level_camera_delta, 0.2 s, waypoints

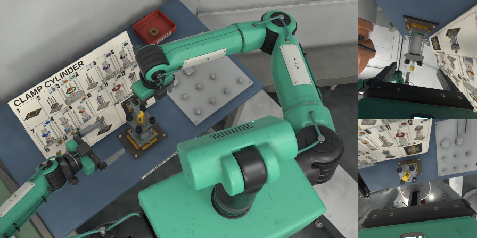R -30 1194 621, 0 100 1, 78 0 63, 110. L -167 1299 537, 72 21 66, -67 0 74, 110. Base. Camera 1436, 4 91 42, 100 -4 0

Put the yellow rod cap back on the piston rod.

R535493512500500500500 L500500500 B500500500
